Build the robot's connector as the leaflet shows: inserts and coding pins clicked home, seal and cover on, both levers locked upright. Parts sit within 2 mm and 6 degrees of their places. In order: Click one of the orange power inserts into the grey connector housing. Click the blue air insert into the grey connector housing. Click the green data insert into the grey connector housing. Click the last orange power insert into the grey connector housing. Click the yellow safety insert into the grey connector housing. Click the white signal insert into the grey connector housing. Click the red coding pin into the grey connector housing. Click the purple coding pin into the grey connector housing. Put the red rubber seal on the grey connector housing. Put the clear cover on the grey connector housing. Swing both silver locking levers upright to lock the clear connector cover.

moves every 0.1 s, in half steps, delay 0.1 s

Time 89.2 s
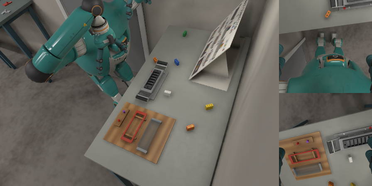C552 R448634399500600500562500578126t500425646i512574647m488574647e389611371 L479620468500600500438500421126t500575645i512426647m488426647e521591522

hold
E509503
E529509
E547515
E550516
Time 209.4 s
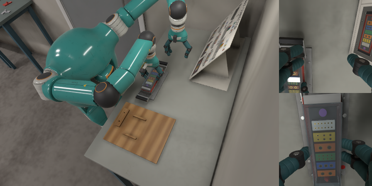C552 R486684414499600500411499546042t500470645i512529646m488529646e449630350 L521668434500600500589500454070t500544646i512457647m488457647e513615508

Rt500500499i500499500m500499500
Rt500498500i500502500m500501500
Rt500497500i500503500m500503500
Rt500497500i500504500m500504500
Rt500492500i500508500m500509500
Rt500490500i500510500m500511500
Ri500509500
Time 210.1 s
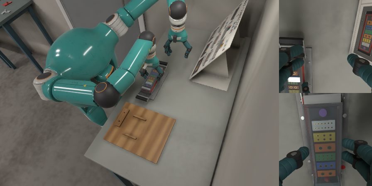C552 R486684414499600500411499546052t500465645i512534646m488534647e449630350 L521668433500600500589500454070t500544646i512457647m488457647e513615507

hold
hold
hold
hold
R500484500 L492502512t500492500i500508500m500508500
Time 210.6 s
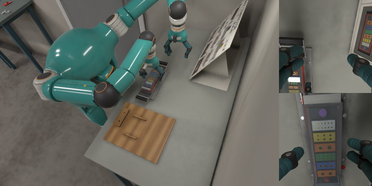C552 R486684414499600500411499546069t500457645i512542646m488543647e449630350 L521668433500600500589500454070t500544646i512457647m488457647e513615507

R500454500 L476508532t500488500i500512500m500512500
R496436489e488460496 L459516551t500488500i500512500m500512500
R486438469 L453528562t500488500i500512500m500512500
R473454439t500509500i500491500m500492500 L457544556t500487500i500512500m500512500
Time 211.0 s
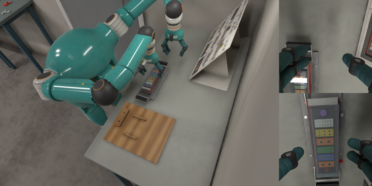C552 R486676413499600500411499546069t500457645i512543646m488543647e448625349 L516670440500600500589500454051t500534646i512466647m488466647e510616514

R462482409t500512500i500488500m500488500 L466556540t500487500i500512500m500512500
R454500393500500500500t500512500i500488500m500488500 L479560525t500487500i500512500m500512500
R453506390t500512500i500488500m500488500e430508409 L490560512t500494500i500511500m500511500
R458518403t500511500i500488500m500488500e433512422 L496554506t500494500i500505500m500506500
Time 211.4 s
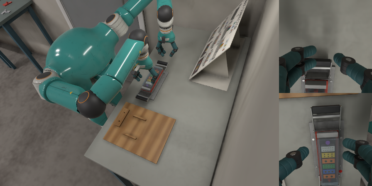C552 R478671396500600501411499546049t500466645i512533646m488533647e438624334 L509681449501600500589500454023t500520646i512479647m488480647e505620524

R468540424498500501500t500511500i500488500m500488500e445524439 L499546503t500498499i500501499m500501499
R479558448t500511500i500488500m500488500 L500536500t500493498i500503499m500503499
R490564472t500503500i500499500m500498500 L501522497t500499500i500502500m500502500
R498566488t500505499i500496499m500496499 L501512497
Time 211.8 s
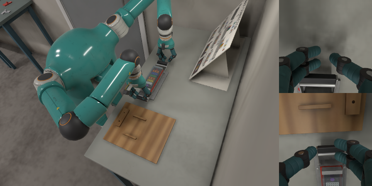C552 R471678379500600500411500546024t500479645i512520647m488520647e426629320 L508691450500600500589500454012t500514645i512485646m488485646e506623524

R499560498t500502500i500497500m500496500 L500504500
R500546500t500504500i500495500m500495500 Lt500501500
R500528500t500503501m500496500
R500512500t500503499i500497499m500497499
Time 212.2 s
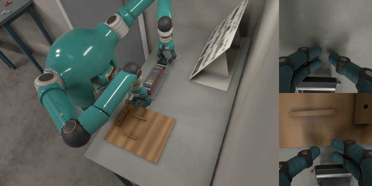C552 R471691377500600500411500546015t500483645i512516646m488516647e425636318 L508693450500600500589500454010t500514646i512487647m488487647e506623524

Rt500510496i500492497m500492497
Rt500502499i500498499m500498499
Rt500507498i500495499m500495499
Rt500495503i500504502m500503502
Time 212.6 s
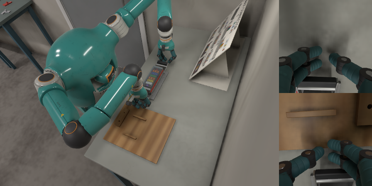C552 R471693377500600500411500546003t500490643i512510645m488510645e425637318 L508693450500600500589500454010t500514645i512487647m488487647e506623524

R504498505t500501500i500499500m500499500 L499498496
R507494512t500495502i500503501m500503501 L493492488
R508486516 L489486483
R507480514i500502501 L490480485
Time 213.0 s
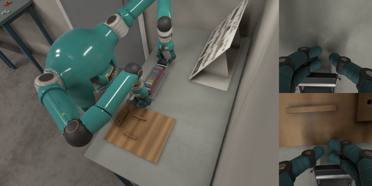C552 R471692379500600500411500546006t500488644i512512646m488511646e427637318 L507691448500600500589500454010t500514645i512487647m488487647e507623522

R508476516m500502501 L493476486
R509476518m500502501 L492476484m500499500
R510478520 L490478480
R510480520m500503501e512482515 L490480480
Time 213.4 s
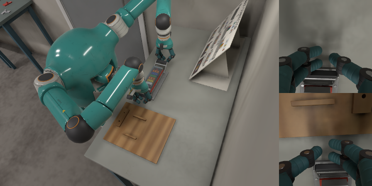C552 R473686381499600500411500546009t500486645i512513646m488512646e428634321 L506686446500600500588500453010t500514645i512487647m488488646e508621520

R510482520 L490484478
R510486520 L490486478m500498501
R510488520 L490488480500500500500
R509490518m500504502 L491490482
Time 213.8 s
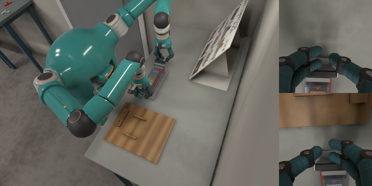C552 R475682385500600500411500546009t500486645i512513646m488512646e431631324 L504682442500600500588500453010t500514645i512487647m488487646e510619516

R508490516 L492492484
R507492514 L492492484
R507494514 L493494486e503488484
R507494512 L494496489
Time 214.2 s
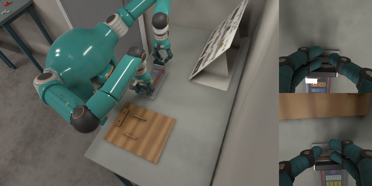C552 R477680388499600500411500546011t500486645i512513646m488515648e434630327 L502680438500600500588500453010t500514645i512487647m488486647e511617512

R505496509m500499499 L495496493
Rm500498499 L499498496m500501500
hold
hold
hold
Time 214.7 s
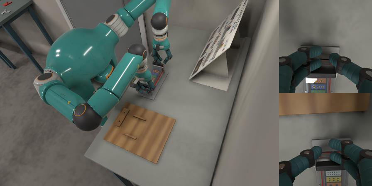C552 R477680390500600500411500546010t500486645i512513646m488514647e435630328 L501680437500600500588500453010t500514645i512487647m488487647e512616510

R487490475 L513490525
R474476452t500495500i500504500m500504499e459484464 L524476549t500504500i500496500m500496500
R472452447t500487500i500513500m500512499 L526454554t500513500i500488500m500487500
R473434450t500479500i500521500m500520500 L524438549t500520500i500480500m500479500
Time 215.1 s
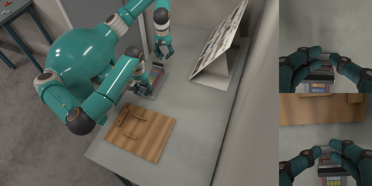C552 R474676383500600500411500546013t500484645i512515646m488515646e431628324 L505676443500600500588500453013t500516645i512485647m488486647e509617517

R480440458t500479500i500521500m500521500 L521440539t500521500i500479500m500478500
R487454471i500515500 L515452529
R492470484 L511470517
R495484493 L505484509
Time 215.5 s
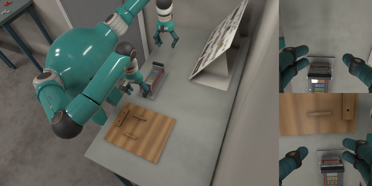C552 R470664375500600500411500546056t500462645i512536647m488536646e423623320 L509664451500600500588500453056t500537646i512464647m488464647e503618525

R499494498
L500498500i500499500
hold
hold
